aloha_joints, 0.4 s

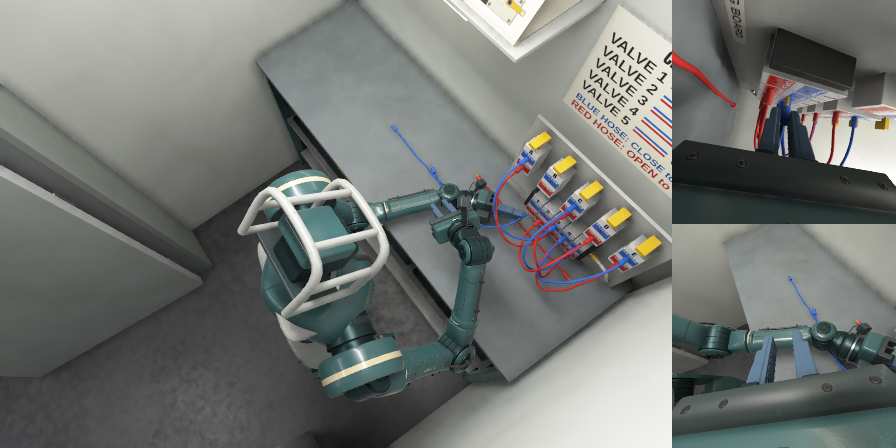R joints 44 5 -37 112 67 -88 -18, 387 101 249, 1 81 -59, 100 -1 0, 21. L joints 20 0 -9 72 102 -35 -2, 621 40 93, 72 -68 11, -2 14 99, 11. Torso joints 443. Base. Camera 104 -274 1393, 1 36 -93, 93 -34 -12
[0.345, -0.002, -0.156, 1.251, 1.785, -0.614, -0.041, 0.10, 0.763, 0.094, -0.644, 1.963, 1.163, -1.531, -0.307, 0.19, 0.443, 0.000, 0.000, 0.000]

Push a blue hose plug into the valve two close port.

[0.354, -0.110, -0.161, 1.250, 1.765, -0.511, -0.066, 0.00, 0.762, 0.094, -0.644, 1.963, 1.164, -1.531, -0.308, 0.19, 0.443, 0.000, 0.000, 0.000]
